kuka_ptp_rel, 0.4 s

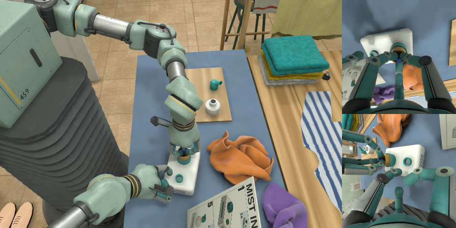R joints 89 45 -116 114 -136 24 28, 518 -72 908, 37 64 -67, -33 -58 -75, 9, tips 0 0 147, 16 9 108, -16 9 108. L joints 76 11 -78 78 -144 119 140, 540 18 906, -2 0 -100, -42 91 1, 8, tips 0 12 146, 10 -6 146, -12 -6 146. Torso joints 381. Base. Camera 663 -376 1636, -22 57 -79, 95 29 -6

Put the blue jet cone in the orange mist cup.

R: GRIP(10.1)
L: PTP_REL {A1 0.17, A2 -0.03, A3 0.01, A4 -0.07, A5 0.09, A6 0.11, A7 -0.09}
L: GRIP(11.9)
L: SET_thumb({thumb_x 1.0, thumb_y 9.4, thumb_z 3.7})
L: SET_index({index_x 10.4, index_y -6.3, index_z 5.3})
L: SET_middle({middle_x -10.1, middle_y -6.1, middle_z 4.1})
